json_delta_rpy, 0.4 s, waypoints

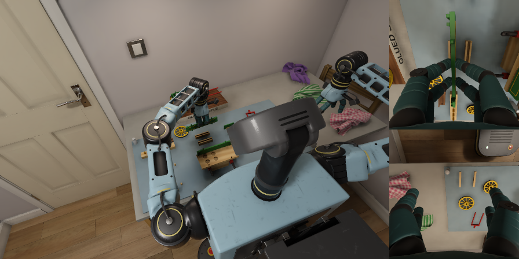R 305 -471 1035, 0 0 -100, 0 100 0, 112, tips 19 -66 131, 19 66 131, -19 66 131, -19 -66 131. L 556 -13 926, 1 -1 -100, -100 0 -1, 0, tips 19 6 130, 19 -9 131, -19 -8 131, -19 7 130. Base. Camera -100 190 1629, 66 -16 -74, -33 -94 -8

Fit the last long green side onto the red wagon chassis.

{"right": {"position": {"x": -0.2, "y": 0.2, "z": 0.2}}, "left": {"position": {"x": -76.2, "y": -0.6, "z": 40.8}, "rotation": {"roll": 0.3, "pitch": -0.9, "yaw": -0.3}, "thumb": {"thumb_x": -0.1, "thumb_y": -30.9, "thumb_z": -22.0}, "index": {"index_x": 0.0, "index_y": 43.8, "index_z": -39.7}, "middle": {"middle_x": 0.0, "middle_y": 44.1, "middle_z": -41.6}, "ring": {"ring_x": 0.0, "ring_y": -40.2, "ring_z": -37.2}}, "base": {"forward": -0.1, "left": 0.2, "turn_left": 0.0}}
